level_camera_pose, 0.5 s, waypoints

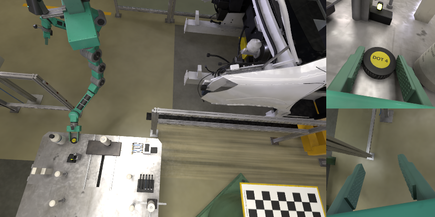R -1011 1263 1171, -47 87 -16, -32 0 95, 62. L -698 1547 288, 0 37 -93, -100 0 0, 57. Base. Camera 1562, 7 92 38, 100 -8 0
R247816543453587484468500595062 L325887322500537407400500500057 B500500500

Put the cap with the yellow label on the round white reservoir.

L320843340503541409400499496045
